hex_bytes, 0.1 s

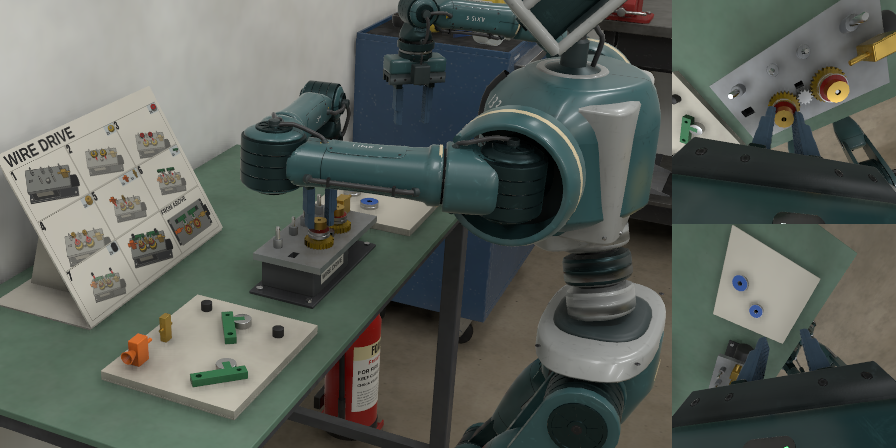R 161 605 1847, 0 100 0, 97 0 26, 45. L -11 690 1545, -1 100 1, 92 0 40, 25. Base. Camera 791, 1 41 91, 100 -3 0

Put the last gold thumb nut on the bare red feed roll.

800800800800800800986800800800800800800A32800800800
